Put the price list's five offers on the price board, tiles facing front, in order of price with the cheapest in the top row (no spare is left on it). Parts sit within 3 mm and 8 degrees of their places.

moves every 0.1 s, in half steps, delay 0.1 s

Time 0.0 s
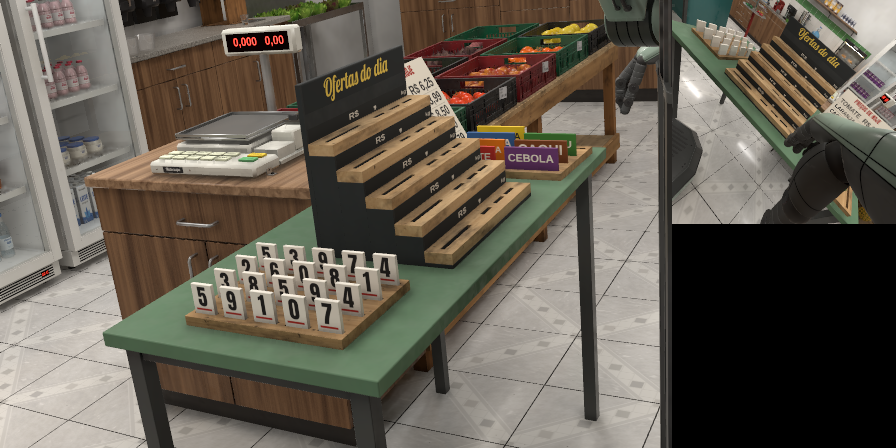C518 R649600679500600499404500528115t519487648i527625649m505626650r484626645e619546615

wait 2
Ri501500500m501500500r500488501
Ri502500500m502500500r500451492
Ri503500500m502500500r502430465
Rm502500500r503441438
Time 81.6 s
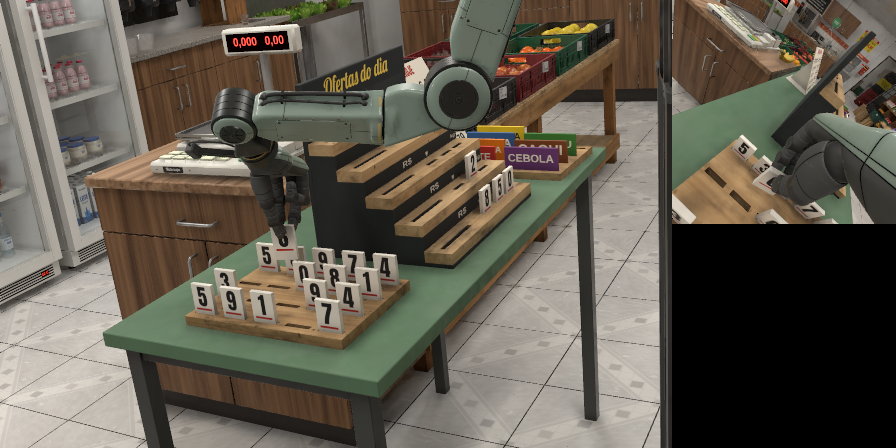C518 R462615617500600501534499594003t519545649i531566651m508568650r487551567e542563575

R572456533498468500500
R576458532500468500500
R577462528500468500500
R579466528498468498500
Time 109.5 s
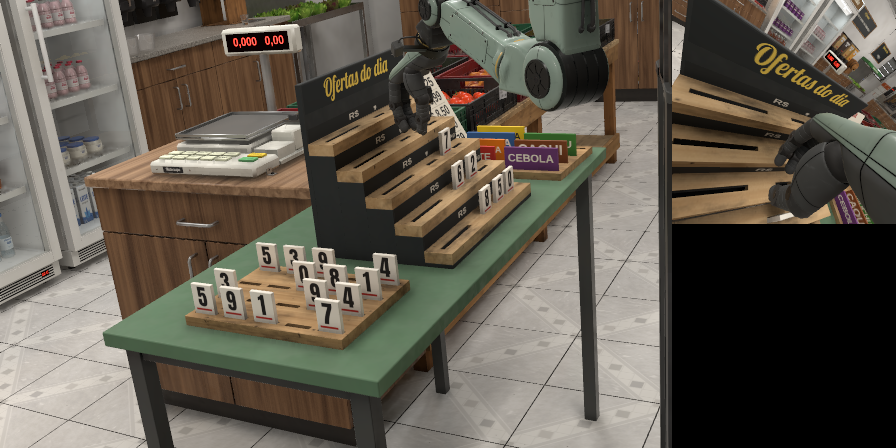C518 R524593667503600501463500593027t519533649i531579650m508579650r487548580e577557566

R461514432498532500500
R462512425498532500500
R468514421498530498500
R470516419496528498500
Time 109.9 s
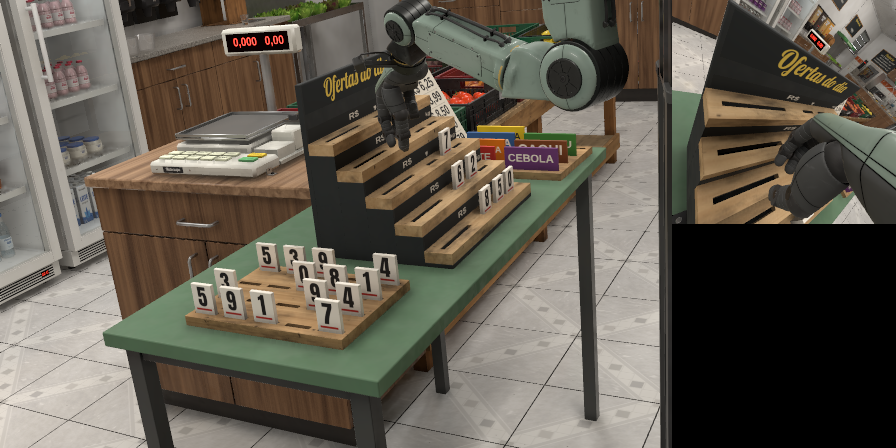C518 R515596651504600500487501599027t519533649i531579650m508579650r487548580e582556564

R471520416496526500500
R473522414496524500500
R473526412496522500500
R471526412496520502500
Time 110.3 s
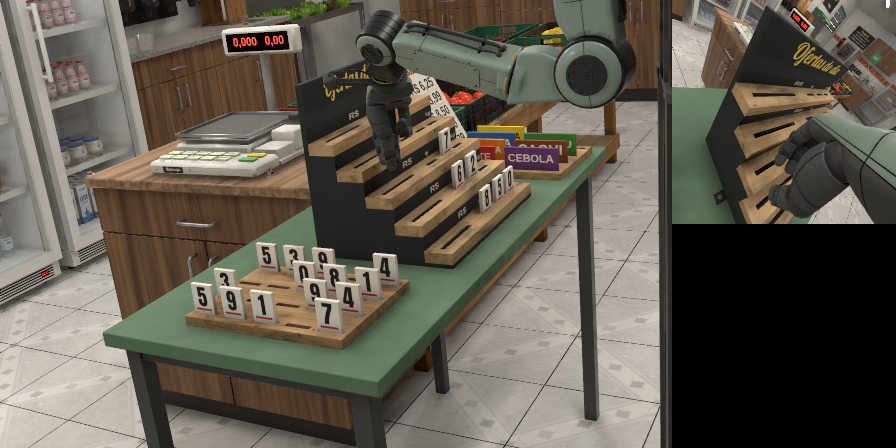C518 R510600635504600499504501600027t519533649i531579650m508579650r487548580e585556565

R471530414496518502500
R471536414494516503500
R471540416494514503500
R472540418496512502500
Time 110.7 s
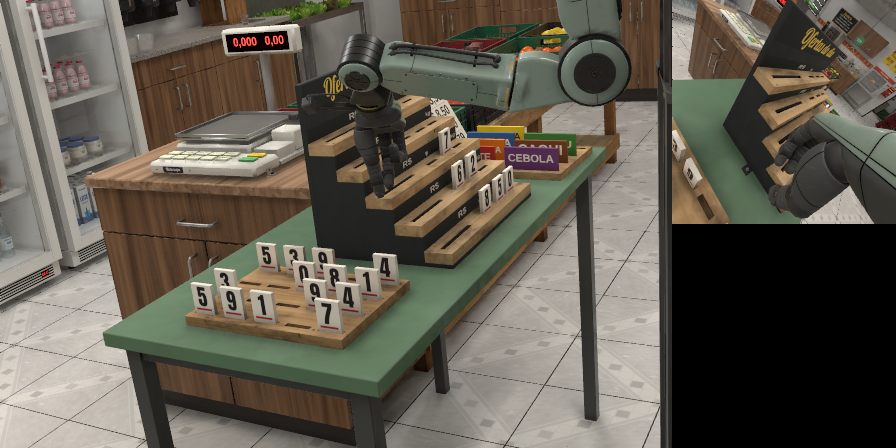C518 R503607614502600498520501598027t519533649i531579650m508579650r487548580e583556570

R474538418496512500500
R474538418496512500500
R468536421498512502500
R466534423498514502500
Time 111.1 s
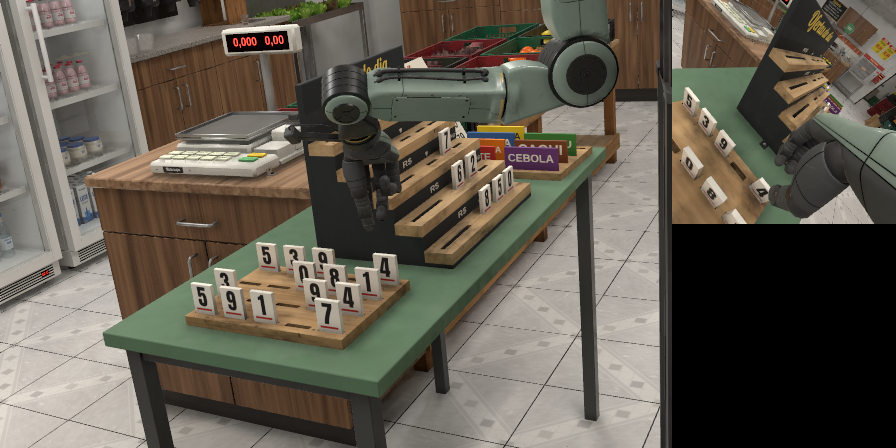C518 R497615596500600499529501596027t519533649i531579650m508579650r487548580e576557572

R464532427498514500500
R463528433498514498500
R466524443496516498500
R471522453496516500500
